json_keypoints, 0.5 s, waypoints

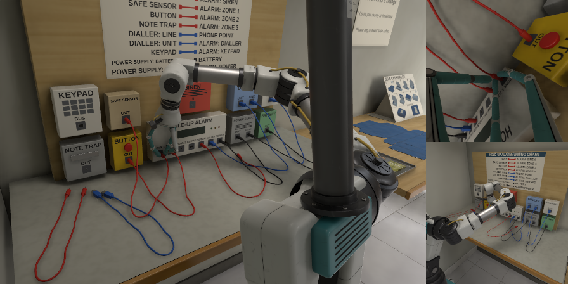R 720 -138 53, 32 -4 -95, 94 -13 32, 13, tips 0 -19 167, 9 1 200, -10 1 200. Base. Camera -79 362 495, 68 -63 -39, -66 -75 5
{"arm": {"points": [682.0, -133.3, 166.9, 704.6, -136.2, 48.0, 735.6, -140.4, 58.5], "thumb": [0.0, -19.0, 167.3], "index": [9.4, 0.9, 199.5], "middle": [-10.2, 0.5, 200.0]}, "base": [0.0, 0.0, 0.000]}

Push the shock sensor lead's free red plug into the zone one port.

{"arm": {"points": [676.0, -132.3, 165.2, 705.2, -136.1, 48.4, 723.9, -138.7, 54.9], "thumb": [0.0, -18.6, 167.5], "index": [-3.3, 2.8, 196.2], "middle": [3.1, 2.7, 196.6]}, "base": [0.1, -0.1, 0.000]}
